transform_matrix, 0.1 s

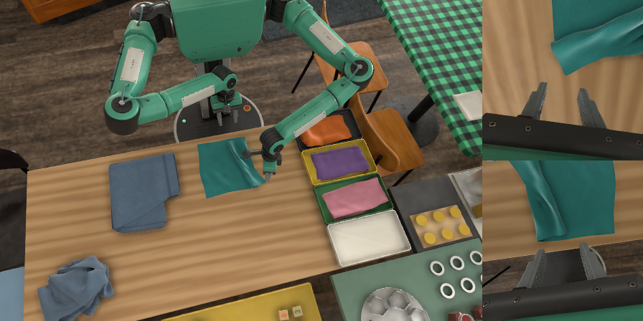R 382 -34 164, 25 0 -97, 0 -100 0, 50. L 606 75 82, 18 -3 -98, -94 30 -18, 46. Base. Camera 1044 -190 1293, -39 13 -91, 25 97 3
right matrix: 0.968 -0.005 0.253 0.382 -0.004 -1.000 -0.004 -0.034 0.253 0.003 -0.968 0.164; gripper: 0.050
left matrix: -0.298 -0.937 0.181 0.606 -0.954 0.297 -0.028 0.075 -0.027 -0.181 -0.983 0.082; gripper: 0.046
base: 0.000 0.000 0.000

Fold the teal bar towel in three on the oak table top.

right matrix: 0.967 -0.005 0.253 0.382 -0.004 -1.000 -0.003 -0.034 0.253 0.002 -0.967 0.164
left matrix: -0.163 -0.976 0.141 0.603 -0.985 0.169 0.026 0.072 -0.049 -0.135 -0.990 0.078
